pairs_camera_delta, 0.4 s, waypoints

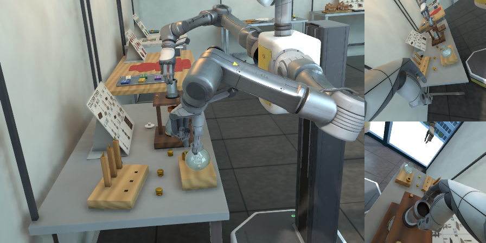R -54 -198 1730, 7 94 35, -23 35 -91, 50, tips 13 16 134, 27 83 135, 7 82 135, -11 46 60. L 23 65 993, 7 93 36, 47 28 -84, 20, tips 14 -25 134, 16 -77 135, 7 -47 80, -11 -44 71. Base. Camera 727, -7 -93 -35

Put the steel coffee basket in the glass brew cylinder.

R: position x=+0 y=-4 z=-1 rotation rx=+0.7 ry=-0.1 rz=-0.5 grip=+7 thumb thumb_x=-1 thumb_y=-4 thumb_z=+0 index index_x=+0 index_y=+5 index_z=+0 middle middle_x=+0 middle_y=+6 middle_z=+0 ring ring_x=+0 ring_y=-1 ring_z=+1 | L: position x=+0 y=+0 z=+0 rotation rx=+0.0 ry=+0.9 rz=-0.1 grip=+1 thumb thumb_x=+0 thumb_y=+0 thumb_z=+0 index index_x=+1 index_y=-1 index_z=+0 middle middle_x=+0 middle_y=+0 middle_z=+0 ring ring_x=+0 ring_y=+0 ring_z=-1 | base forward=+0 left=+0 turn_left=-0.1
